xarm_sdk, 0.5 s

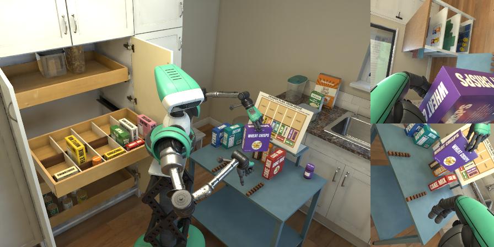R 390 -172 1141, 21 -4 -98, 16 99 -1, 61, tips 15 9 124, 23 85 126, 6 85 126, -10 40 66, -21 39 59. L 479 293 1181, 48 14 -86, -28 96 0, 46, tips 15 -17 124, 24 -78 125, 6 -78 125, -10 -42 56, -22 -41 51. Base. Camera 242 -1403 2153, -11 86 -50, 99 15 4
right.set_servo_cartesian([390.4, -171.7, 1141.4, -179.6, 12.5, 171.1])
right.set_gripper_position(543)
right.move_thumb(15.2, 8.6, 124.5)
right.move_index(23.4, 85.1, 125.6)
right.move_middle(6.0, 84.7, 125.5)
right.move_ring(-10.3, 40.3, 65.8)
right.move_little(-21.4, 39.5, 59.4)
left.set_servo_cartesian([478.7, 293.4, 1181.1, 179.7, 30.2, -164.1])
left.set_gripper_position(410)
left.move_thumb(15.1, -16.8, 124.4)
left.move_index(24.2, -78.0, 125.1)
left.move_middle(6.4, -78.2, 125.0)
left.move_ring(-10.5, -42.2, 56.1)
left.move_little(-21.6, -41.1, 51.1)
base.move(0.0, 0.0, 0.0)

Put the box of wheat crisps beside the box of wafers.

right.set_servo_cartesian([390.2, -171.9, 1141.4, -179.6, 12.5, 171.1])
right.set_gripper_position(540)
right.move_thumb(15.3, 8.8, 124.5)
right.move_index(23.3, 85.2, 125.6)
right.move_middle(6.0, 84.4, 125.5)
right.move_ring(-9.9, 40.0, 66.0)
right.move_little(-20.8, 39.4, 58.7)
left.set_servo_cartesian([479.9, 234.0, 1188.8, 179.9, 30.5, -142.1])
left.set_gripper_position(278)
left.move_thumb(19.0, -59.9, 109.2)
left.move_index(21.9, -55.0, 119.4)
left.move_middle(5.5, -55.9, 118.0)
left.move_ring(-10.7, -42.5, 55.7)
left.move_little(-21.2, -41.1, 51.2)
base.move(0.0, 0.1, 0.0)
